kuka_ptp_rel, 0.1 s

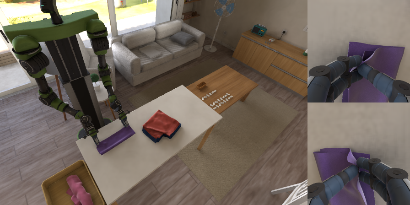R joints -31 -19 92 -60 -34 -105, 417 -107 811, 34 -2 -94, -94 5 -34, 0, tips 0 -9 145, 12 5 147, -12 5 147. L joints -13 -24 95 -51 -20 -121, 412 191 810, 34 3 -94, 94 8 34, 0, tips 0 7 143, 12 -4 146, -12 1 145. Torso joints 756. Base. Camera 1217 -205 2140, -49 45 -75, 62 78 5

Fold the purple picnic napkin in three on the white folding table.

R: PTP_REL {A1 -0.07, A2 -0.07, A3 -0.08, A4 -0.22, A5 0.02, A6 0.29}
L: PTP_REL {A1 -0.07, A2 -0.05, A3 -0.11, A4 -0.41, A5 0.05, A6 0.45}
